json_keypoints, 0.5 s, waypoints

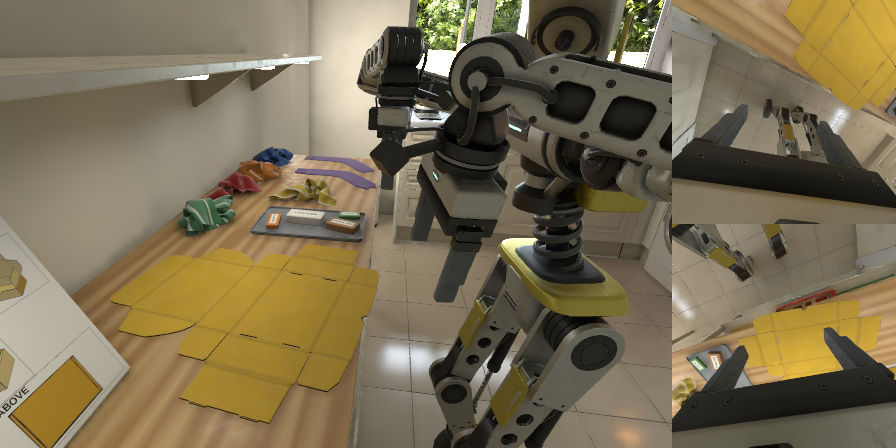R 335 37 283, 0 0 -100, 25 97 0, 106. L 327 332 268, 9 -19 -98, 7 -98 20, 96. Base. Camera 448 740 487, -2 -92 -40, -100 1 2
{"right": {"points": [335.3, 37.5, 403.3, 319.1, -24.0, 283.6, 350.6, 98.0, 283.0]}, "left": {"points": [316.2, 355.8, 385.0, 331.4, 275.9, 279.4, 323.0, 389.1, 256.1]}, "base": [0.0, 0.0, 0.000]}

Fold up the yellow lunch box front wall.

{"right": {"points": [395.2, 39.7, 351.0, 363.4, -10.8, 231.1, 426.2, 90.3, 230.9]}, "left": {"points": [298.0, 356.5, 324.2, 329.2, 262.0, 240.0, 315.9, 352.5, 195.1]}}
